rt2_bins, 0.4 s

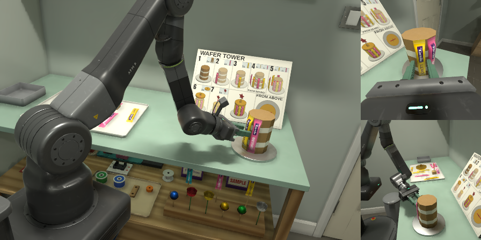R 593 -316 90, 70 -64 -31, -68 -74 0, 30. Base. Camera -304 -429 561, 82 33 -46, 41 -91 9

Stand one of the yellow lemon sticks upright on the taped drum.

0 127 128 128 128 128 128 212 128 128 128
